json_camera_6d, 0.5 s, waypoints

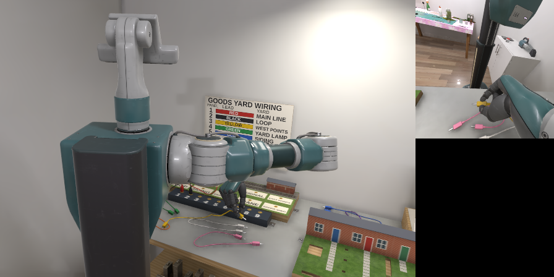R 105 246 1068, 19 98 -3, -76 13 -64, 0, tips 12 36 124, 17 56 126, 7 45 63, -10 43 55, -22 42 51. Camera 675, 2 -95 -30
{"arm": {"position": [0.105, 0.246, 1.068], "rotation": [0.622, -0.142, -0.770, -0.759, 0.133, -0.637], "gripper": 0.000, "thumb": [0.012, 0.036, 0.124], "index": [0.017, 0.056, 0.126], "middle": [0.007, 0.045, 0.063], "ring": [-0.010, 0.043, 0.055], "little": [-0.022, 0.042, 0.051]}}

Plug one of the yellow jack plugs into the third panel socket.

{"arm": {"position": [0.126, 0.339, 1.047], "rotation": [0.555, -0.490, -0.672, -0.677, 0.203, -0.707], "gripper": 0.000, "thumb": [0.018, 0.054, 0.118], "index": [0.020, 0.038, 0.118], "middle": [0.007, 0.045, 0.063], "ring": [-0.011, 0.044, 0.055], "little": [-0.022, 0.042, 0.051]}}
